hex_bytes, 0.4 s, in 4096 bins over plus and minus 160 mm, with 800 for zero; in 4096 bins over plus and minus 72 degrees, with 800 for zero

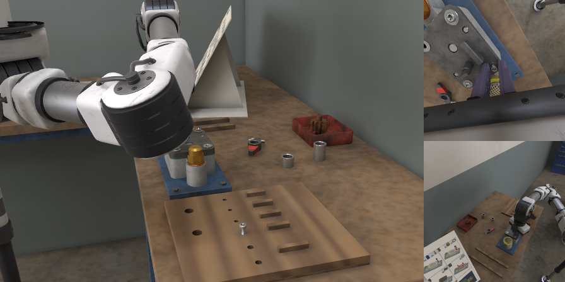R -100 304 872, 0 100 0, -98 0 18, 15. Base. Camera 383, -1 36 93, 100 3 0

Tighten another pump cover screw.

800800800800800800FFF800800800
